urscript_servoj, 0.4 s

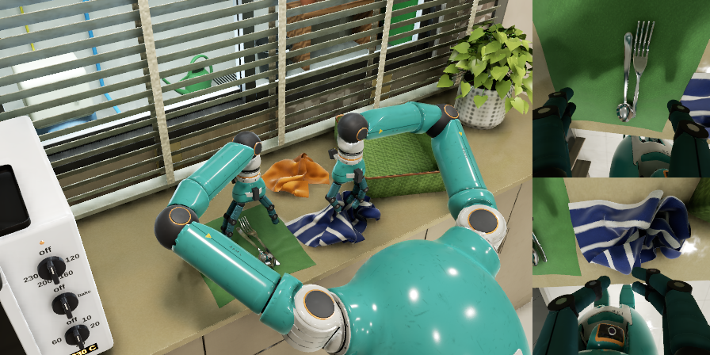R joints 130 58 -61 117 -63 102 4, 376 -73 125, -1 0 -100, 0 -100 0, 29, tips 0 -24 145, 12 22 147, -12 22 147. L joints 132 64 -84 98 116 -100 154, 474 156 74, -17 8 -98, 0 -100 -8, 126, tips 0 75 146, 12 -74 147, -12 -73 147. Torso joints 361. Base. Camera -439 632 1055, 68 -39 -62, -51 -86 -1
servoj([2.2643, 1.0105, -1.0688, 2.0431, -1.0967, 1.7759, 0.0629]) # right
rq_move(196) # right
set_thumb([0.000, -0.024, 0.145]) # right
set_index([0.012, 0.022, 0.147]) # right
set_middle([-0.012, 0.022, 0.147]) # right
servoj([2.3011, 1.1175, -1.4624, 1.7178, 2.0323, -1.7439, 2.6846]) # left
rq_move(0) # left
set_thumb([0.000, 0.075, 0.146]) # left
set_index([0.012, -0.074, 0.147]) # left
set_middle([-0.012, -0.073, 0.147]) # left
set_torso([0.361])
set_base([0.000, 0.000, 0.0000])

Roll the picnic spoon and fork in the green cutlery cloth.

servoj([2.2667, 0.8924, -1.1099, 2.0192, -1.1487, 1.7293, 0.1416]) # right
rq_move(194) # right
set_index([0.012, 0.023, 0.147]) # right
set_middle([-0.012, 0.023, 0.147]) # right
servoj([2.3113, 1.0192, -1.4833, 1.5999, 1.9877, -1.6972, 2.6477]) # left
rq_move(40) # left
set_thumb([0.000, 0.061, 0.146]) # left
set_index([0.012, -0.060, 0.146]) # left
set_middle([-0.012, -0.061, 0.147]) # left
